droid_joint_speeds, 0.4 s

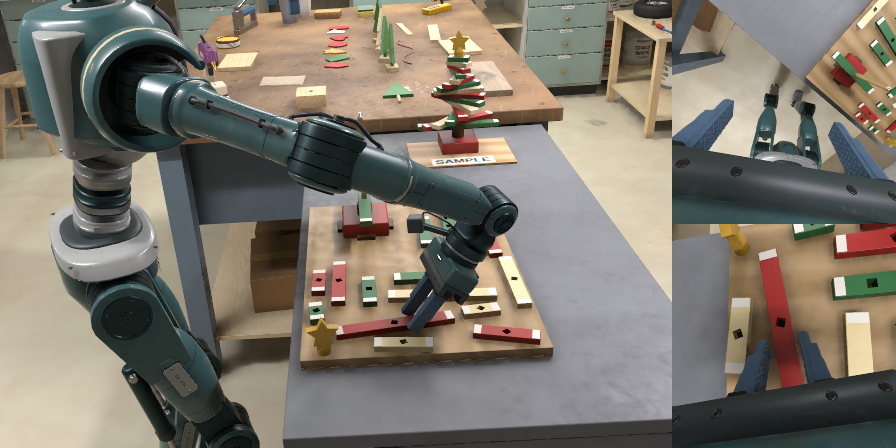R joints 77 63 -109 68 -71 93 -161, 349 -458 38, -55 18 -81, 31 95 0, 33. L joints 113 30 -75 96 -66 113 -107, 402 111 430, 0 0 -100, 0 -100 0, 110. Torso joints 467. Base. Camera -139 -1273 708, 36 81 -47, 90 -44 -7

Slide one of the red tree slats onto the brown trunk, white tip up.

[-0.01, 0.00, 0.00, -0.01, 0.00, -0.01, -0.01, 0.86, 0.00, 0.00, 0.00, 0.00, 0.00, 0.00, 0.00, 0.00, 0.000, 0.000, 0.000, 0.000]
